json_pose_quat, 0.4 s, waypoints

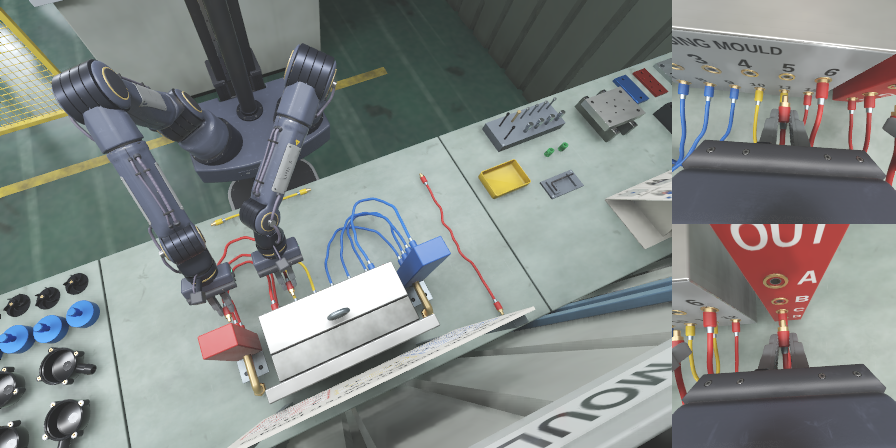R 594 -247 158, 50 0 -87, 0 -100 0, 15. L 594 -82 153, 50 0 -87, 0 -100 0, 15. Base. Camera 819 -55 1019, -35 16 -92, 39 92 1
{"right": {"position": [0.594, -0.247, 0.158], "rotation": [0.001, 0.966, -0.001, 0.257], "gripper": 0.015}, "left": {"position": [0.594, -0.082, 0.153], "rotation": [0.001, -0.967, -0.001, -0.257], "gripper": 0.015}, "base": [0.000, 0.000, 0.000]}

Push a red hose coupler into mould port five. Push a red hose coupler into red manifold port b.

{"right": {"position": [0.622, -0.245, 0.160], "gripper": 0.000}, "left": {"position": [0.623, -0.082, 0.152], "gripper": 0.000}}
